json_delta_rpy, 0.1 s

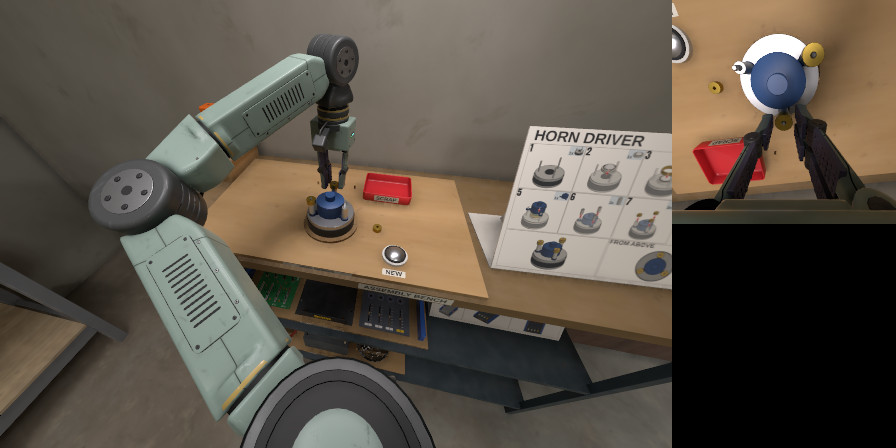R 714 14 119, 0 -1 -100, 34 94 -1, 27. Base. Camera 238 1 436, 71 1 -70, 2 -100 0

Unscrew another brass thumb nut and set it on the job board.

{"arm": {"position": {"x": 0.5, "y": -0.2, "z": -0.3}}}
